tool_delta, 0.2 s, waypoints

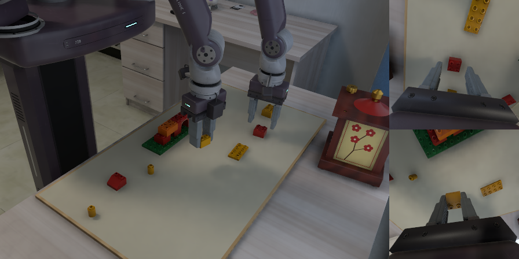R 41 487 673, 0 100 0, 74 0 67, 31. L 217 525 823, 0 100 0, -90 0 45, 54. Base. Camera 583, 3 57 82, 100 -5 0

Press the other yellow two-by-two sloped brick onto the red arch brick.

R518508499500500517469 L500500500
